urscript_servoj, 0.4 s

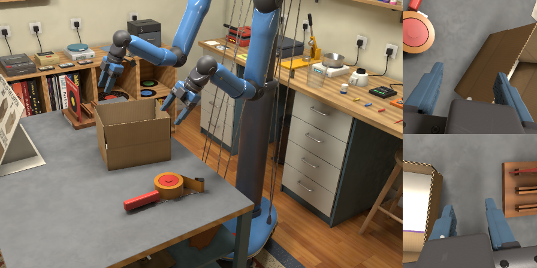R joints -11 22 99 -13 -102 -4, 611 -165 258, 35 -15 -93, 14 -97 21, 42. L joints 12 1 127 19 -96 15, 508 235 271, 53 -21 -82, 23 -90 38, 70. Torso joints 845. Base. Camera 1163 1430 931, -49 -73 -48, -84 54 3
servoj([-0.1838, 0.3848, 1.7297, -0.2187, -1.7811, -0.0785]) # right
rq_move(142) # right
servoj([0.2106, 0.0099, 2.2087, 0.3230, -1.6837, 0.2629]) # left
rq_move(66) # left
set_torso([0.845])
set_base([0.000, 0.000, 0.0000])

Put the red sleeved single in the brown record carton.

servoj([-0.0667, 0.4362, 1.6399, -0.2874, -1.7612, 0.2370]) # right
set_base([0.000, 0.000, 0.0003])
